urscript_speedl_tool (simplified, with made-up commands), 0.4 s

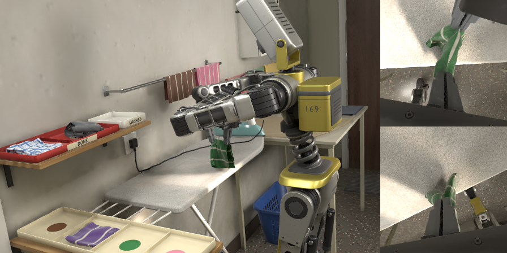R 44 506 1809, 15 98 -15, 75 -1 66, 2. L 103 500 1738, -16 97 18, 73 -1 68, 2. Base. Camera 1513, -2 24 97, 99 10 0

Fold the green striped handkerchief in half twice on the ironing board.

right: speedl(in_tool([-0.057, 0.046, -0.025, 0.03, -0.01, 0.48]), a=5)
right: rq_move(255)
left: speedl(in_tool([-0.033, -0.005, -0.044, -0.17, -0.01, 0.43]), a=5)
left: rq_move(255)
set_base([0.000, 0.000, 0.000])
